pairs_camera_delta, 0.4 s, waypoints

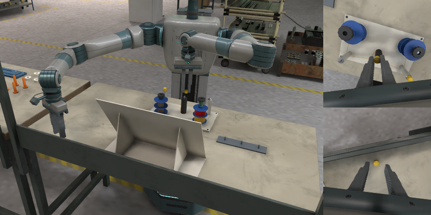R -449 112 1293, -2 87 49, -73 -34 59, 42. L 123 -89 1475, -2 88 48, -100 -1 -2, 17. Base. Camera 787, 2 -87 -48

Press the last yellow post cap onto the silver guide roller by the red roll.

R: position x=+1 y=+0 z=-1 | L: position x=-6 y=+10 z=+23 rotation rx=+0.5 ry=-0.1 rz=+0.4 grip=-7 | base forward=+0 left=+0 turn_left=+0.0
